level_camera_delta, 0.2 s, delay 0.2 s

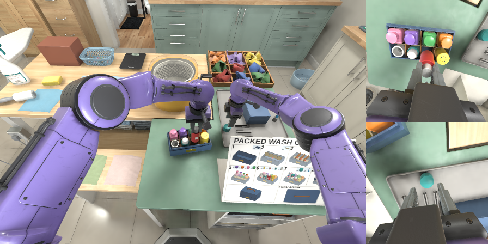R 239 659 524, 0 100 0, 2 0 100, 47. L 56 579 416, 0 100 0, 100 0 9, 23. Base. Head 0 52. Camera 740, 0 79 62, 100 0 0

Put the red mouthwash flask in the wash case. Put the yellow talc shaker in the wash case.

R500500500 L499511500500503500477 B500500500 E500500
